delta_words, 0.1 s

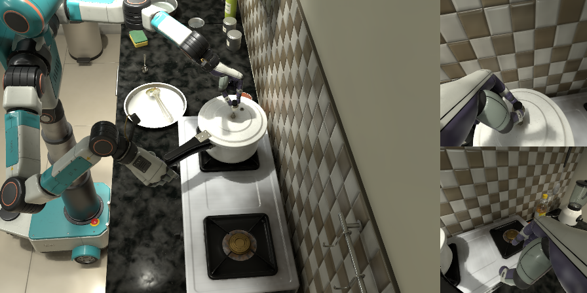R -92 1068 758, 38 82 43, 72 4 -69, 26, tips 15 16 122, 15 79 123, 6 36 86, -9 32 78, -18 33 70. L 102 1073 1045, 15 87 -47, -95 0 -30, 0, tips 16 -35 122, 16 -61 122, 7 -32 70, -8 -29 64, -17 -31 56. Camera 1451, 4 78 62, 100 -5 0

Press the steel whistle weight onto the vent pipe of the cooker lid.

R right 0 open 1t500500500i500500500m500500500r500500500l500500501 L right 2 down 8 away 1 tipaway 0t506464480i507534485m500500500r500500500l500500501
